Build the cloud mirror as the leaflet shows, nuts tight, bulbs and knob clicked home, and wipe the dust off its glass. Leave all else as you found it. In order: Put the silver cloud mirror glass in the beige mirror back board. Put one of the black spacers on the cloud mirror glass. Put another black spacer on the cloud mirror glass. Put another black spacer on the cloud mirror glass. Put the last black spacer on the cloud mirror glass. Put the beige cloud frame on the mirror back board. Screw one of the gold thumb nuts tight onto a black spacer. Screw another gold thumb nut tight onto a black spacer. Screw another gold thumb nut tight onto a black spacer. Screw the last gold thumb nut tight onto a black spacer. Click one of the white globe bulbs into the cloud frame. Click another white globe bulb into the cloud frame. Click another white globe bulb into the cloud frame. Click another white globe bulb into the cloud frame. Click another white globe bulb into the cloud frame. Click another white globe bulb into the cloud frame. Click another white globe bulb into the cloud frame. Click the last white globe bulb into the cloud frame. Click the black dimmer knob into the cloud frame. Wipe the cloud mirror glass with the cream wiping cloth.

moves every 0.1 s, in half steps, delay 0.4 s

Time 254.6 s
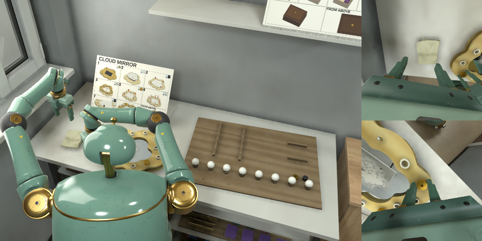C540 R413783522500600500419500442028e483723506 L371761557501600500591499460070e352711487

R502498498
hold
R502498498500512500500
R502498498500534500500e502510504
R500498498500560500500
R500500498500584500500
R500500498500598500500
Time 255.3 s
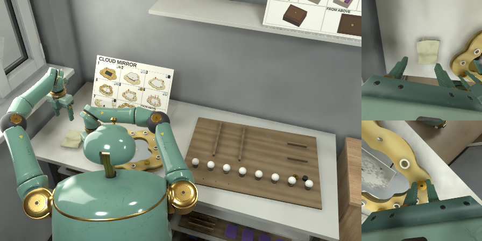C540 R413783522500600500417500445023e483723506 L371761557501600500592499460070e351711487

R500500498500604500500
R502500498500604500500
R502500498500602500500
R500500498500604500500
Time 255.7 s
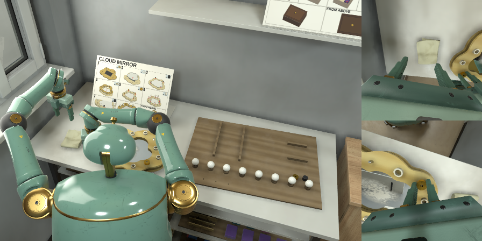C540 R413783522500600500400500490023e483725507 L371761557501600500591499460070e352711487

R500498498500604498500
R500498498500604498500
R500500498502604500500e500516504
R500500498502604500500
